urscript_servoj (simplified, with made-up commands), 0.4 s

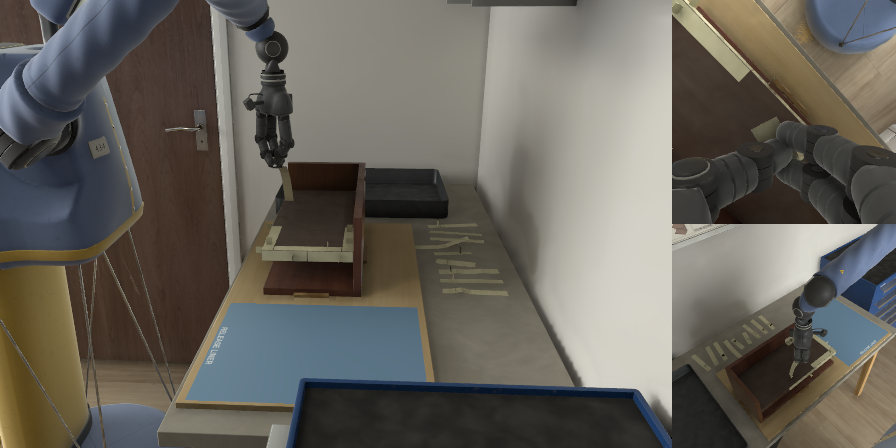R joints 129 20 -105 122 -69 31 59, 566 31 275, 0 0 -100, -69 73 0, 0, tips 0 -5 175, 15 4 177, -15 4 178. Torso joints 610. Base. Camera 815 -1462 649, -6 94 -34, 100 7 0
servoj([2.2582, 0.3441, -1.8252, 2.1250, -1.2105, 0.5327, 1.0371])
rq_move(255)
set_thumb([0.000, -0.005, 0.175])
set_index([0.015, 0.004, 0.177])
set_middle([-0.015, 0.004, 0.178])
set_torso([0.610])
set_base([0.000, 0.000, 0.0000])

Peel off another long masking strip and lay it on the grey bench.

servoj([2.3165, 0.3534, -1.8639, 2.0567, -1.2114, 0.5806, 1.0100])
set_thumb([0.000, 0.003, 0.171])
set_index([0.015, -0.004, 0.174])
set_middle([-0.015, -0.006, 0.174])
set_base([0.000, 0.000, 0.0004])
